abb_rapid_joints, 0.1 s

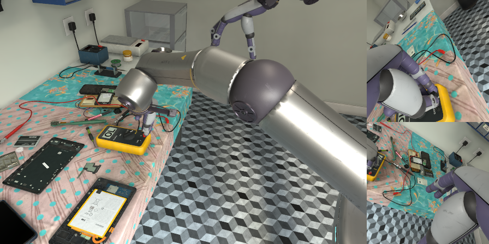R joints -24 16 106 -50 39 51, 539 -155 311, 0 0 -100, 100 2 0, 106, tips 16 -12 136, 28 115 137, 5 116 138, -18 116 134. L joints -11 61 54 14 41 -68, 698 69 90, 15 1 -99, -45 89 -6, 2, tips 17 -41 137, 23 -61 139, 5 -59 137, -11 -28 71. Camera 287 547 579, 41 -69 -59, -85 -52 3
T_ROB_R: MoveAbsJ [-24.3,16.4,105.9,-50.3,39.1,51.3], vmax, fine, tool0;
T_ROB_R: g_MoveTo 105.6;
T_ROB_R: Set_thumb [16.4,-12.1,135.8];
T_ROB_R: Set_index [28.4,114.7,137.3];
T_ROB_R: Set_middle [5.5,115.6,137.8];
T_ROB_R: Set_ring [-17.6,115.8,133.9];
T_ROB_L: MoveAbsJ [-10.8,60.5,53.7,14.3,41.1,-68.0], vmax, fine, tool0;
T_ROB_L: g_MoveTo 2.1;
T_ROB_L: Set_thumb [17.4,-41.2,136.8];
T_ROB_L: Set_index [23.2,-60.7,139.0];
T_ROB_L: Set_middle [5.5,-58.7,137.5];
T_ROB_L: Set_ring [-11.0,-27.8,71.1];

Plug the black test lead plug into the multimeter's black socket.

T_ROB_L: MoveAbsJ [-11.1,59.4,57.4,11.0,34.5,-59.0], vmax, fine, tool0;
T_ROB_L: g_MoveTo 0.0;
T_ROB_L: Set_thumb [20.0,-70.3,124.2];
T_ROB_L: Set_index [21.2,-41.7,131.0];
T_ROB_L: Set_middle [5.5,-45.3,130.4];
T_ROB_L: Set_ring [-10.9,-27.8,70.6];
